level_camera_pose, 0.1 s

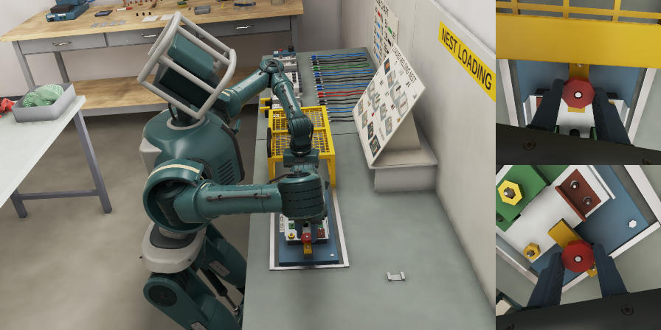R 72 913 1067, 0 100 0, 86 0 -51, 33. L 86 912 1333, 0 100 0, 98 0 -21, 33. Base. Camera 986, -6 52 85, 99 11 0
R518728517500600500586500449033 L522728583500600500598500479033 B500500500

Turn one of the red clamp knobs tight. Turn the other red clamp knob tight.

R518728517500600501585500447000 L521728583500600500597500475002
